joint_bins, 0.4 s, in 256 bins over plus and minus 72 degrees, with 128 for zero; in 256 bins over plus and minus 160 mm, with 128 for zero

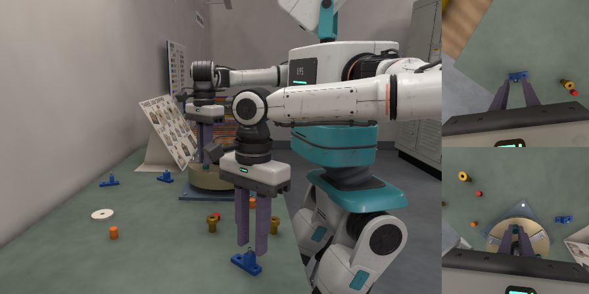R joints 87 11 -83 89 -93 96 46, 439 9 933, 0 0 -100, 54 -84 0, 15. L joints 85 79 -92 114 -93 84 71, 385 384 875, 0 0 -100, 58 -82 0, 34. Torso joints 349. Base. Camera 509 881 1192, -13 -96 -24, -99 14 -1

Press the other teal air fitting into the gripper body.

128 128 128 128 128 128 128 71 128 128 128 128 128 128 128 67 128 128 128 128
